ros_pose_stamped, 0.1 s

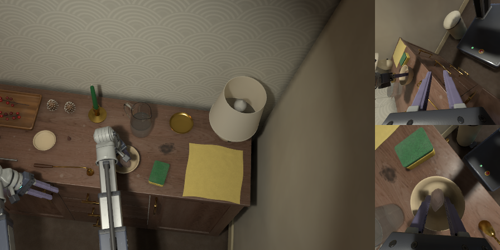R 630 -83 35, 0 -27 -96, -72 67 -19, 35. L 444 156 99, 0 -72 -69, -58 56 -59, 29. Camera 41 -225 1599, 45 -6 -89, 9 -99 11
right_pose: {position: {x: 0.6297, y: -0.0827, z: 0.0346}, orientation: {x: 0.388, y: -0.912, z: 0.127, w: 0.053}}
right_gripper: {position: 0.0351}
left_pose: {position: {x: 0.4436, y: 0.1562, z: 0.0992}, orientation: {x: 0.277, y: -0.876, z: 0.375, w: 0.118}}
left_gripper: {position: 0.0291}

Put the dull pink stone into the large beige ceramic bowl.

right_pose: {position: {x: 0.6296, y: -0.0825, z: 0.0331}, orientation: {x: 0.388, y: -0.913, z: 0.119, w: 0.051}}
right_gripper: {position: 0.0511}
left_pose: {position: {x: 0.4437, y: 0.1563, z: 0.0989}, orientation: {x: 0.278, y: -0.876, z: 0.375, w: 0.118}}
